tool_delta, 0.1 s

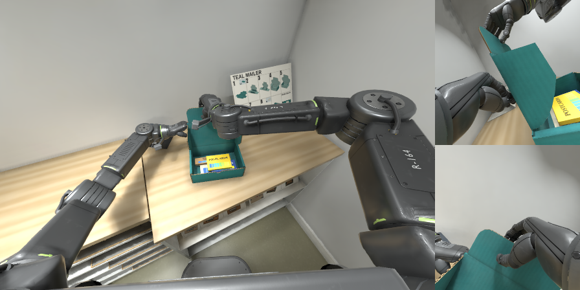R -56 317 454, -35 79 51, -12 -57 81, 27, tips 13 19 104, 18 59 105, 3 59 105, -11 59 102, -23 63 92. L -102 464 471, 73 68 8, -61 70 -38, 0, tips 12 -46 100, 18 -39 104, 4 -42 105, -11 -42 102, -23 -44 92. Base. Head -3 48. Camera 1447, 0 75 67, 100 0 0

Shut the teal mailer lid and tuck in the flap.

R500500500500500500493t500503500i500495500m500495500r500495500l500496500 L500500500500500500501t505481488i498514493m501509495l500499500 B500500500 E499500
